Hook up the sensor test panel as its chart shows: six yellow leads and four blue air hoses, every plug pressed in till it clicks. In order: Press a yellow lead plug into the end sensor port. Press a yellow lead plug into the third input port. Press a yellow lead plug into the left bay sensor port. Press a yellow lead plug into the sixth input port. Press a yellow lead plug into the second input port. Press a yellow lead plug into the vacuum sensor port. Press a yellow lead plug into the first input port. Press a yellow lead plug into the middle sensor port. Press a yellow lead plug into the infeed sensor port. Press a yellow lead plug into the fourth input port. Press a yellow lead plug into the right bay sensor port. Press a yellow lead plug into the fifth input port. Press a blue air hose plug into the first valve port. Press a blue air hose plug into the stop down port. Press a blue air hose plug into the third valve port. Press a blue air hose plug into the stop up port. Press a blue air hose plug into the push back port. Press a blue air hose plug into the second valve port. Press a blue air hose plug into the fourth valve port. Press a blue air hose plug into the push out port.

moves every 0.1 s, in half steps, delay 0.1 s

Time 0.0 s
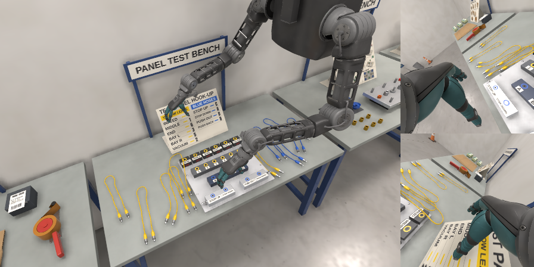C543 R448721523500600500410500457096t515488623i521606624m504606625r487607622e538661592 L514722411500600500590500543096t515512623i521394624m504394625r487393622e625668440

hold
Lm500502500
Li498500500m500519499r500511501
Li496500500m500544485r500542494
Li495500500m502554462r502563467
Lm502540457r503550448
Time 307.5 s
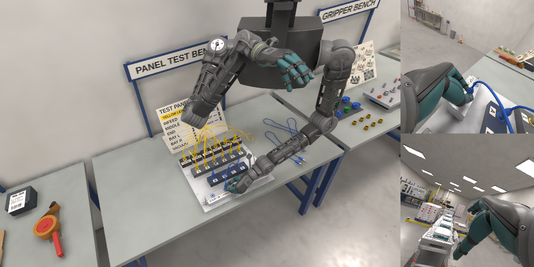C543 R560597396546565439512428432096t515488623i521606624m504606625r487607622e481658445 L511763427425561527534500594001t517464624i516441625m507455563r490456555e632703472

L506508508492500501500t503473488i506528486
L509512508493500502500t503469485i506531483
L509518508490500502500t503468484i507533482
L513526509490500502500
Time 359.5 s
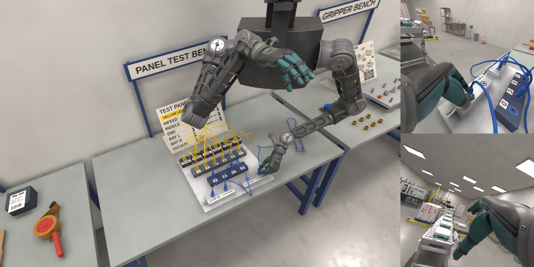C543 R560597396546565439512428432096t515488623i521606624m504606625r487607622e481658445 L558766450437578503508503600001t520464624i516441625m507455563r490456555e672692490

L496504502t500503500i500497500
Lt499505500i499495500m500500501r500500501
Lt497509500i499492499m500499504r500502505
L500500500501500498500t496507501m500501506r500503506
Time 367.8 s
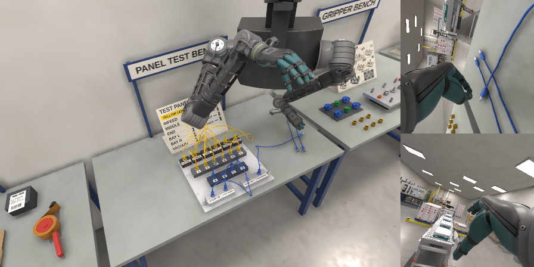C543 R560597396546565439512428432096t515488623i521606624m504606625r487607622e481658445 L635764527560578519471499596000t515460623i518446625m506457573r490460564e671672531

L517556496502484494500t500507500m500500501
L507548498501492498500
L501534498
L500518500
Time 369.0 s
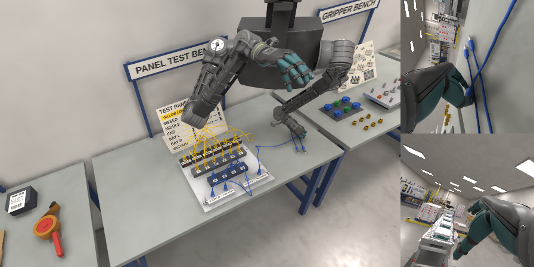C543 R560597396546565439512428432096t515488623i521606624m504606625r487607622e481658445 L639778527560575528458500591008t515469624i515436625m506456574r490460566e664678530

Lt500496500i500504500
Lt501496500i501505500
L500502500t501496500
Lt501500500i500502500
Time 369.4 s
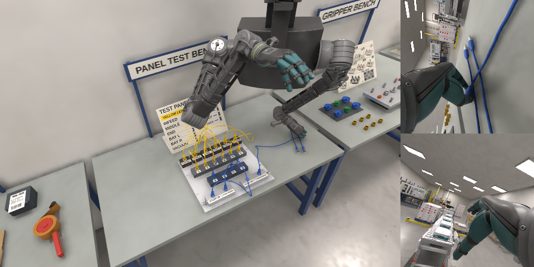C543 R560597396546565439511428432096t515488623i521606624m504606625r487607622e481658445 L639778527560575528458500591003t515465625i515438626m506456574r490460566e664678530

Lt501493497i502508497m500500499r500500499
Lt501487495i502514495m500500497r500500497
Lt502483494i503518493
Lt501485495i503517494m500500497r500500497
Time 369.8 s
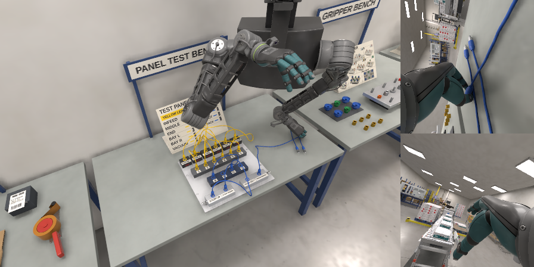C543 R560597396546565439511428432096t515488623i521606624m504606625r487607622e481658445 L639778527560575528458500591001t515464624i515439625m506456573r490460565e664678530

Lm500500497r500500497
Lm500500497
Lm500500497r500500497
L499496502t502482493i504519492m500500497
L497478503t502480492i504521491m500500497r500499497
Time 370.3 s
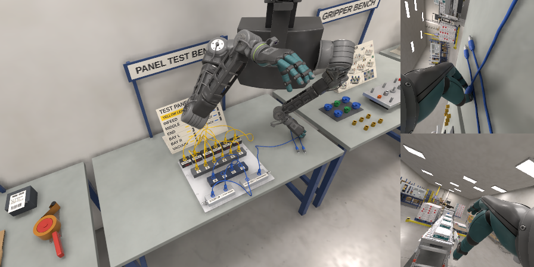C543 R560597396546565439512428432096t515488623i521606624m504606625r487607622e481658445 L639778527560575528458500591001t515463624i516440625m507456567r490460559e664678530

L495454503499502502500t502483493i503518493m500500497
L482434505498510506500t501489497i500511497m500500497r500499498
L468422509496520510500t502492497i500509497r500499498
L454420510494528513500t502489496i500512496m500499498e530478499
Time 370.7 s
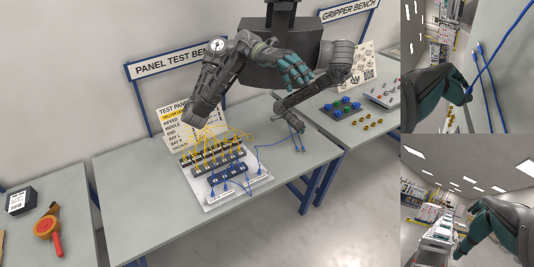C543 R560597396546565439511428432096t515488623i521606624m504606625r487607622e481658445 L636767527559577524462500593001t514464624i517439625m507456564r490459557e668674532

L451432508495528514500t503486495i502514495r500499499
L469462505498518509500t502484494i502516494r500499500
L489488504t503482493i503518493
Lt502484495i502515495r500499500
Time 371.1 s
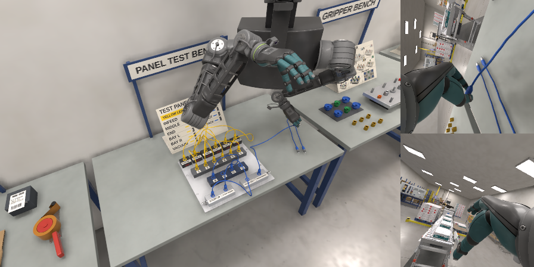C543 R560597396546565439512428432096t515488623i521606624m504606625r487607622e481658445 L628756528555582513477500597001t515464624i516440625m507455563r490457556e673670531

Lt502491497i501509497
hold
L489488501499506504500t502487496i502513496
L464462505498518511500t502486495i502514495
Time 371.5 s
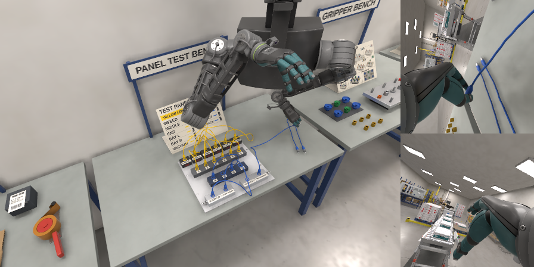C543 R560597396546565439512428432096t515488623i521606624m504606625r487607622e481658445 L627756528555582513478500598002t515464624i516440625m507455563r490457556e673670532

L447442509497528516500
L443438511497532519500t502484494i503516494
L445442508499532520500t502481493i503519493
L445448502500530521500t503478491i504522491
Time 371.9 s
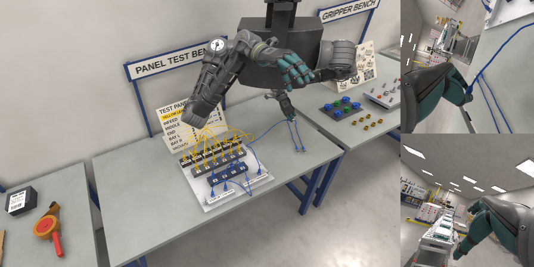C543 R560597396546565439512428432096t515488623i521606624m504606625r487607622e481658445 L614743530544590500501500600001t515464624i516440625m507455563r490457556e676668531

L440454493502530523500t503475489i505525489
L438460483503530521500t503472487i505528487
L439468473503530521500t504470485i506531484
L438478465504530522500t504472487i506529486
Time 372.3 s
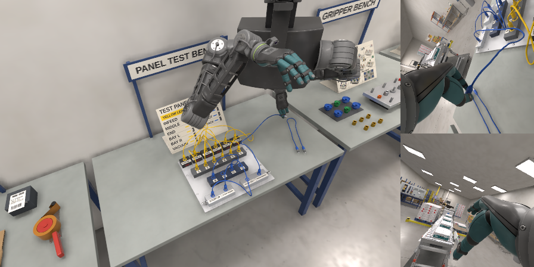C543 R560597396546565439511428432096t515488623i521606624m504606625r487607622e481658445 L601734527529596493524500597000t515463623i516440625m507455563r490457556e678669528

L438486459507530522500t504472487
L437490453508530521500t504470486i506531485
L440496450510528522500e510528455
L440498447510528522500e509530450
